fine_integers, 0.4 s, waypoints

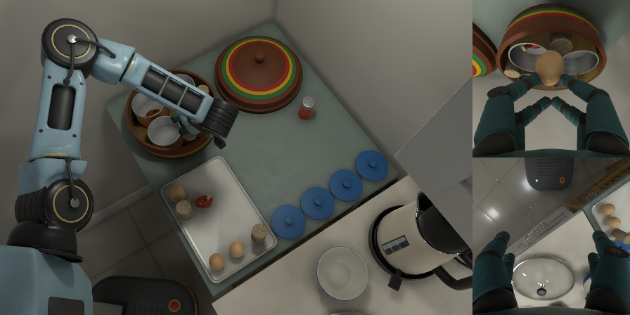R 348 17 1098, 0 0 -100, 0 100 0, 112, tips 19 -66 131, 19 66 131, -19 66 131, -19 -66 131. L 218 569 997, -44 43 -79, -70 -71 1, 23, tips 19 18 131, 19 -22 131, -19 -8 127, -19 7 127. Base. Camera 382 92 1898, -3 38 -93, 100 8 0
34782,1681,109839,0,-31393,26,11170,1857,-6584,13116,1857,6568,13122,-1857,6568,13122,-1857,-6568,13122,21830,56868,99744,-25567,10501,8781,2338,1856,1760,13115,1857,-2198,13125,-1857,-756,12729,-1857,745,12731,0,0,0

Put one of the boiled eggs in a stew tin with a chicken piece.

34799,1648,109840,0,-31402,17,11170,1857,-6583,13117,1857,6567,13123,-1857,6567,13123,-1857,-6567,13123,20876,64040,98901,-24305,12222,8444,878,1857,878,12825,1857,-828,12748,-1857,-678,12695,-1857,665,12696,-5,7,-3
